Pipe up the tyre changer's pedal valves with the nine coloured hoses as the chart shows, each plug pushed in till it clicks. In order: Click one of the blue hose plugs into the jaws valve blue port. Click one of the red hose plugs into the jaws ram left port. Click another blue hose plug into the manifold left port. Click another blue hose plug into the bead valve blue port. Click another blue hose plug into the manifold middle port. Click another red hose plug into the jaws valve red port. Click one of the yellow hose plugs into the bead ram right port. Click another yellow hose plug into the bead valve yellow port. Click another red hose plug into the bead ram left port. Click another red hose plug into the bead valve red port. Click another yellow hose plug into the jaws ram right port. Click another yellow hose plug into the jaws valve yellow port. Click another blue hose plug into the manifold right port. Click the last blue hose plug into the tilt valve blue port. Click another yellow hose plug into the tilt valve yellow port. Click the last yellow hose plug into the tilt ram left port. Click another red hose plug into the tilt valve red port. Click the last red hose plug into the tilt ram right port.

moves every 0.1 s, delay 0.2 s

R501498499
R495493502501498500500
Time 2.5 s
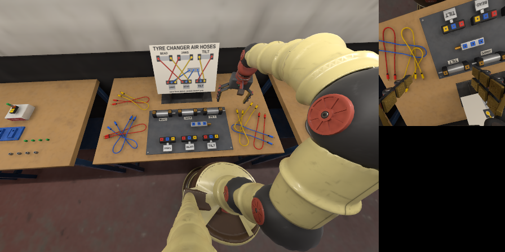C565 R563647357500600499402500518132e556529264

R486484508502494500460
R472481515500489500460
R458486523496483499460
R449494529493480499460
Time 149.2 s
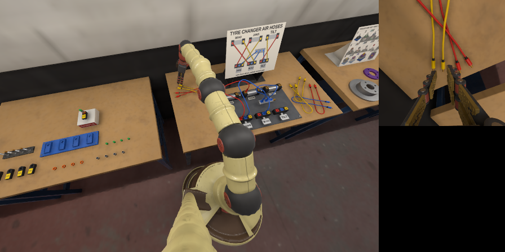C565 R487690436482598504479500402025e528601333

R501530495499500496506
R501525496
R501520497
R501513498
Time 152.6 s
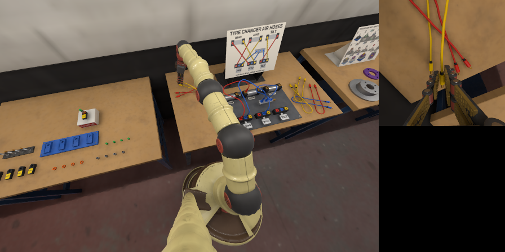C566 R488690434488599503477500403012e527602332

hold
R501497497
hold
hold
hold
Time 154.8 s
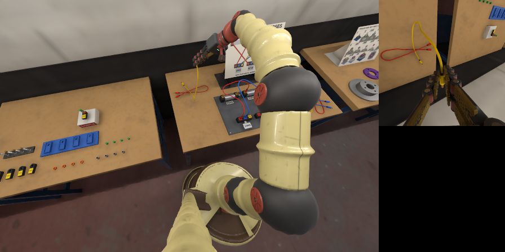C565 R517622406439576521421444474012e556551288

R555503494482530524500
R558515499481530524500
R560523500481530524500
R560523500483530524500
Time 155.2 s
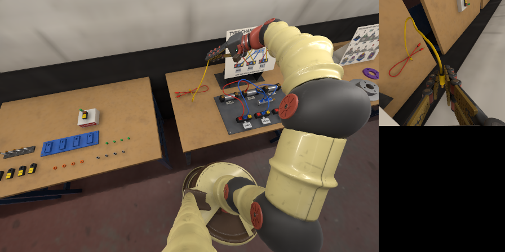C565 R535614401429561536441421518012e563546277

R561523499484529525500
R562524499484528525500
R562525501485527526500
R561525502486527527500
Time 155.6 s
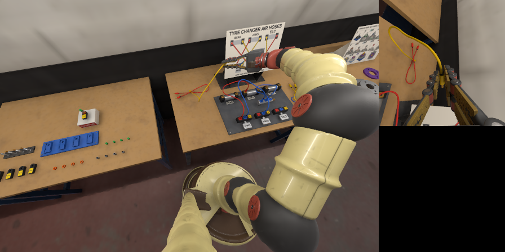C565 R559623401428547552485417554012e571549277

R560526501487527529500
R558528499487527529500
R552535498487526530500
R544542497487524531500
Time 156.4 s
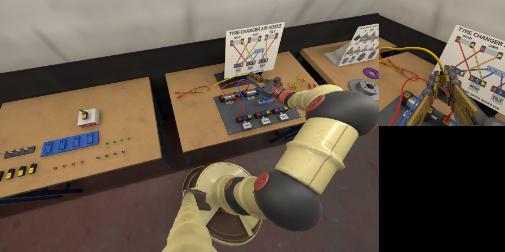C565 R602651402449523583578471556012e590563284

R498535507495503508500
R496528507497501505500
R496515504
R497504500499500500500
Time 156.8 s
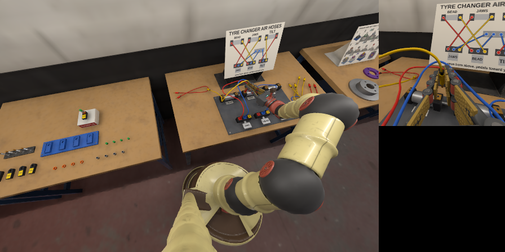C565 R606670403454521587588497547012e597574292

hold
Re493513492
Re494515493
R499499500
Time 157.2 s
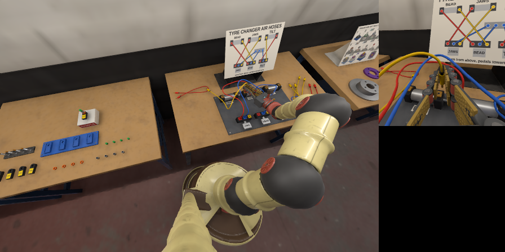C565 R605674404454521586588499547012e598576293

hold
hold
hold
R498498500
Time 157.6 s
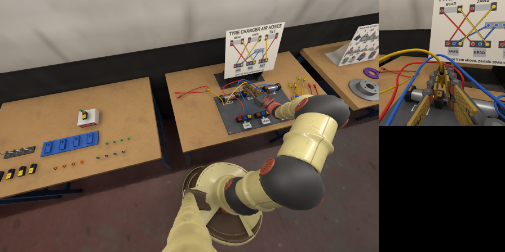C565 R605675404454521586588499547012e597577293

R497499500
hold
hold
hold
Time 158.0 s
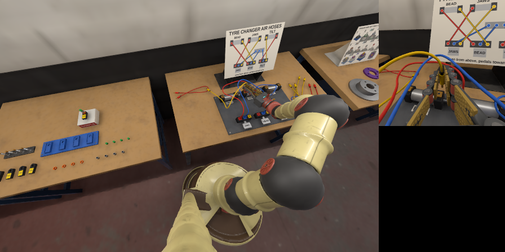C565 R605675404454521586588499547012e597577293

hold
hold
hold
R494510498
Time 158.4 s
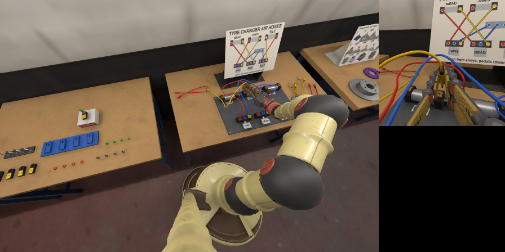C565 R605675404454521586588499547012e597577293

R490522498
R489528500
R492521504
R492514506
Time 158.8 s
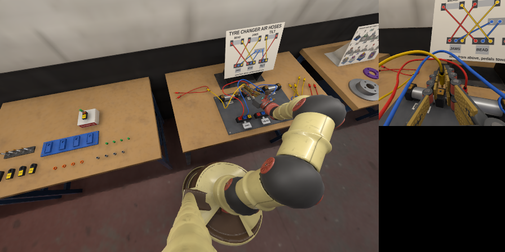C565 R603679404454522586588499547012e597579295

R493509508
R493505509
R494503508
R495501505
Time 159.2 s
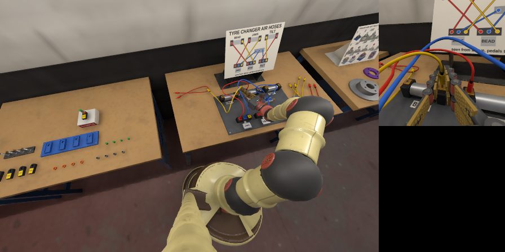C565 R600686406454521586588499547012e598585298

R498500502
R499499500
hold
hold
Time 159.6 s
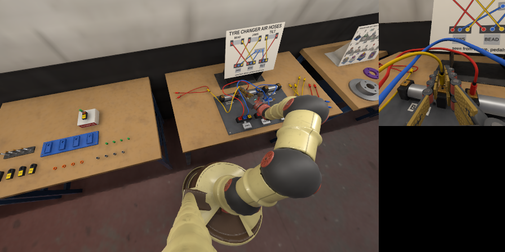C565 R599688409454521586588499547012e597586300

hold
hold
hold
hold
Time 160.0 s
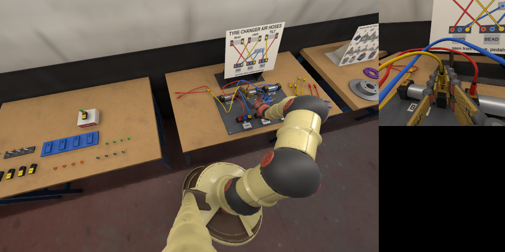C565 R599688409454521586588499547012e597587300

R499499499
R499500499
R499502499
R499502499
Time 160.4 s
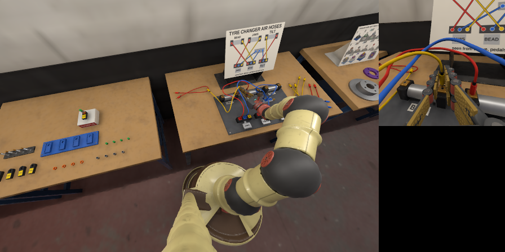C565 R599688409454521586588499547012e597587300

hold
hold
Re495512494
Re495512494
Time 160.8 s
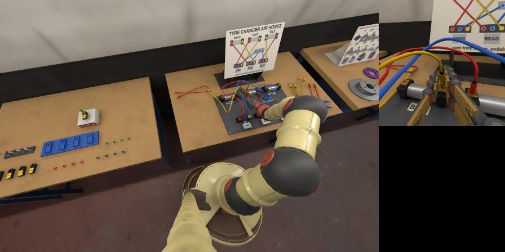C565 R599689410454521586588499547012e597587301

R498501499
R498502499
hold
hold
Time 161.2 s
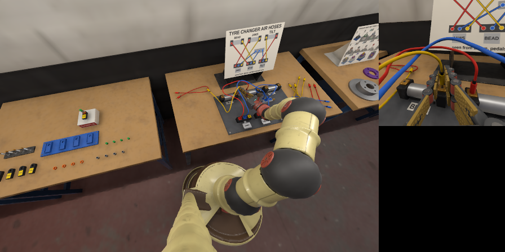C565 R599689410454521586588499547012e597588300

R498501500
hold
hold
Re498508499
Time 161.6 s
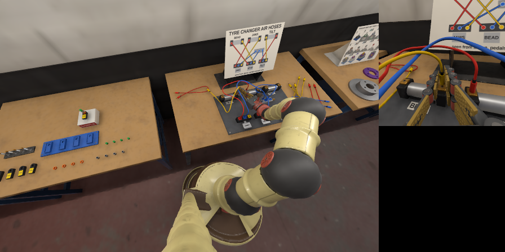C565 R599690410454521586588499547012e597589300

hold
R499500500
hold
hold
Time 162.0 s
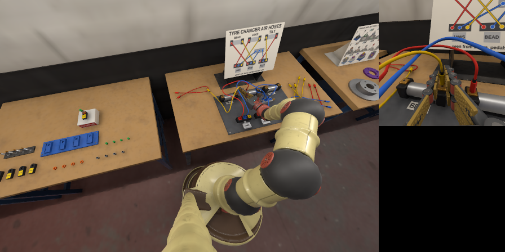C565 R599690409454522586588499547012e596589300

R499500500
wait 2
R499504500
R499508500
R499510500
R499511499
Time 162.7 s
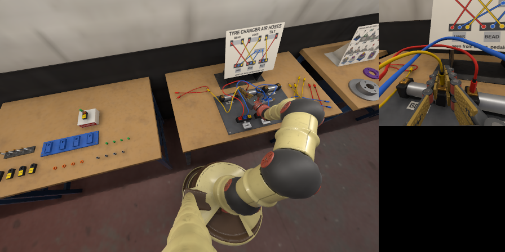C565 R599690410454521586588499547012e597590300

R499510499
R499507499
hold
hold
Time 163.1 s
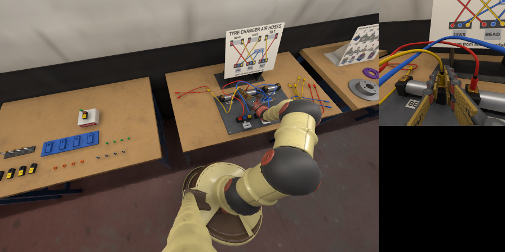C565 R599692410454520586588499548012e598593302

hold
hold
R499503499
R499499499
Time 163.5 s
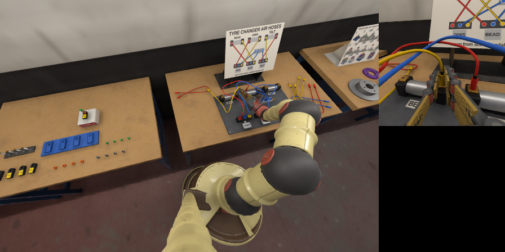C565 R600692411454520586588499548012e598593302

R499498499
R499497499
hold
hold
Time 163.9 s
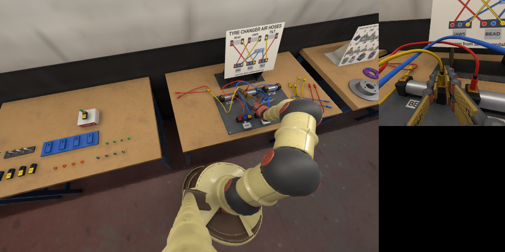C565 R599692410454521586588499547012e597591301

hold
R499498499500500500514
R499498499500500500509e500506501
Re500506501
hold
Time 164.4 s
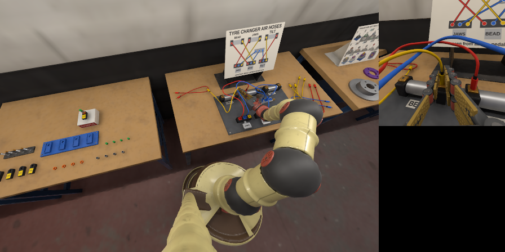C565 R599692409454521586588499547012e597591300

hold
hold
R500499498
R503497493
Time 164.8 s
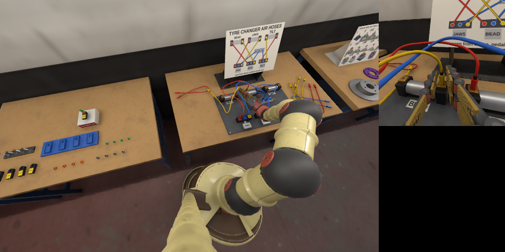C565 R599692409454521586588499547021e597591300

R506493487
R507481483501501499500
R507468482502502498504
R505452483503501496500
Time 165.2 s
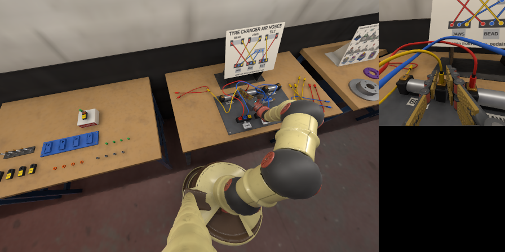C565 R600692408454521586588499547021e597590298

R501441484504498492500
R497432489507494486500
R493430494509491481500
R489430499510488476500e479468477
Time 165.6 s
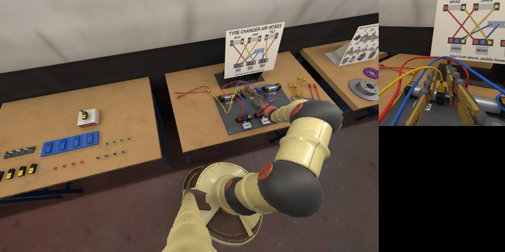C565 R603675400457521588589492546025e594577289

R485431503511485472500
R481436507512482468500
R477443510512479465500
R474461513511477465500
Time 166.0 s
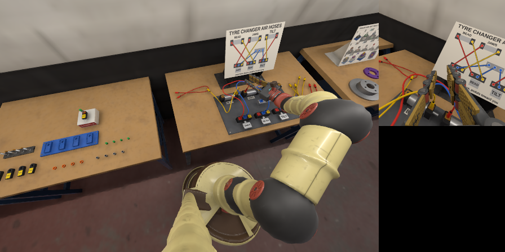C565 R599648400451524584574460554025e585562279

R472478513509477466500
R471492514508476467500
R470496514509476467500
R470498514509475467500
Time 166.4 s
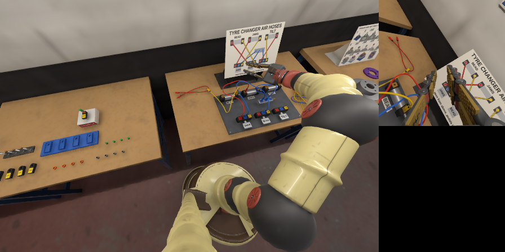C565 R590631405442538572527426561025e579555278

R469499514509475468500
R470498515509474469500
R470499515509473469500
R471499515510473469500
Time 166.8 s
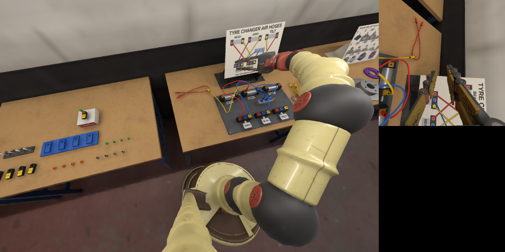C565 R579631410441555559477419553025e575554282

R471500514510473470500
R472505513509472470500
R473514513507472471500
R475533513505471472500
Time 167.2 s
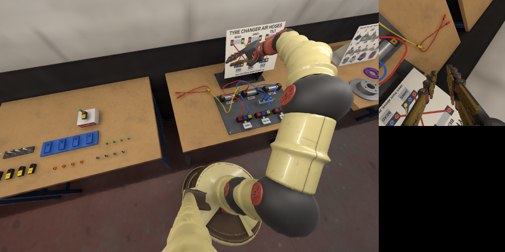C565 R566632417451574545425438521025e570554288

R477550512502472474500
R481561509499474477500
R485564507498476480500
R488565505497477482500
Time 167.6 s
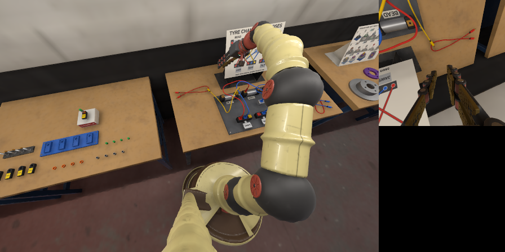C565 R556644423467588533406472482025e564559299

R490562503497479484500
R493554502497483487500
R496545501498487491500
R499535499498492495500
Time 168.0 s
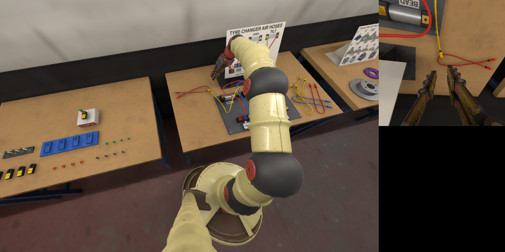C565 R551668425480596522411492455025e558570311

R500528498498495497500
R500515498
hold
hold
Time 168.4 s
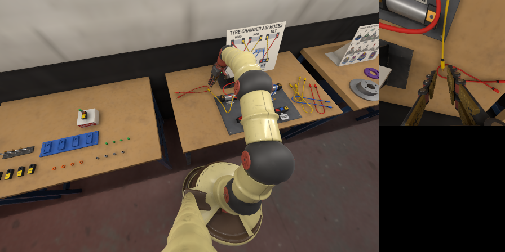C565 R549687426489598515420500440025e556578318

R501498498
hold
hold
hold
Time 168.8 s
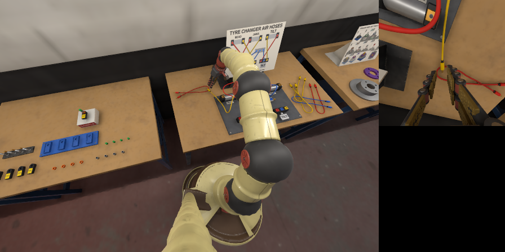C565 R549688426489598514420500440025e556579318

R503498499
hold
hold
hold
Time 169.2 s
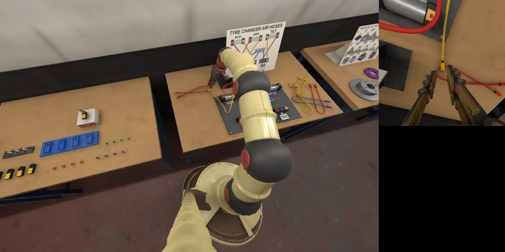C565 R549689426489598514420500440025e556579318

R500510498
R499522497499501499500
R498531496
R498528498499502499500
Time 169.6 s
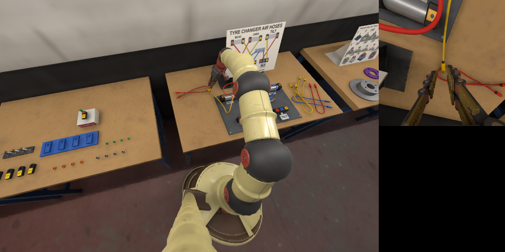C565 R549691426489598514420500440025e556580319

R499523498
R500518499
R500513499
R500510499
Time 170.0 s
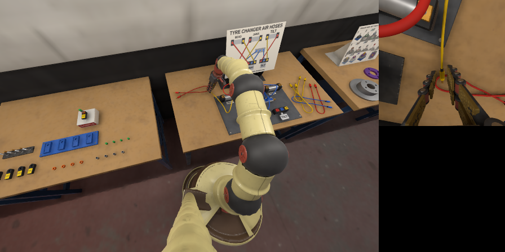C565 R549703425491599513419500441025e555586322

R500504500
hold
hold
R501498498
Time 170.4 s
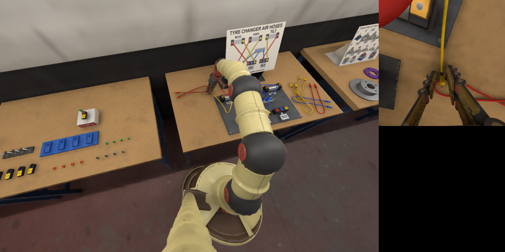C565 R548707426491599513419500441025e555588323

hold
hold
R501499499
R501501499
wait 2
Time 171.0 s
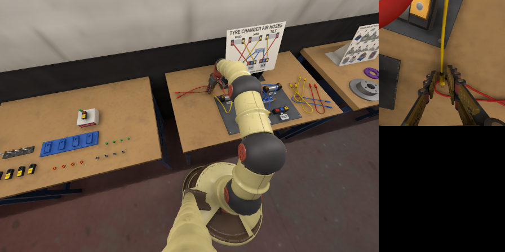C565 R548707426491599513419500441025e555589323

hold
hold
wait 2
R500499498
R500501498
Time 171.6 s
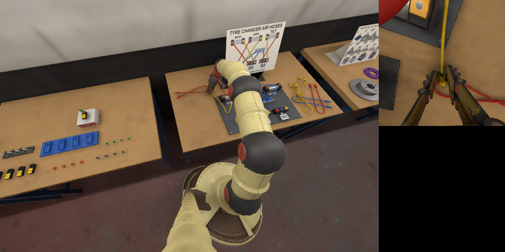C565 R549708426491599513419500441025e555589324

hold
R501500499
hold
hold
